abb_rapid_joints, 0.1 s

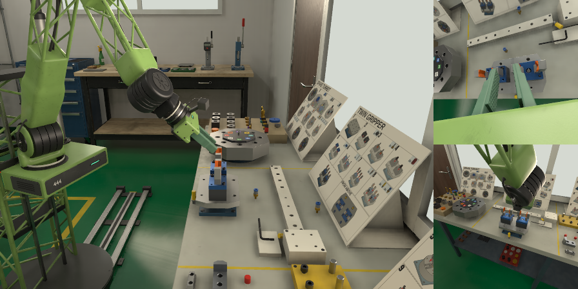R joints 15 26 118 82 34 -110, 820 -61 196, 55 43 -71, 46 -87 -17, 27. Torso joints 580. Camera 1154 -875 535, -35 87 -35, 93 37 0
MoveAbsJ [14.7,25.5,118.4,82.4,34.1,-109.7], vmax, fine, tool0;
g_MoveTo 26.6;
Set_torso [579.9];

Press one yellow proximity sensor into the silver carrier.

MoveAbsJ [14.8,26.0,115.7,65.7,37.4,-93.5], vmax, fine, tool0;
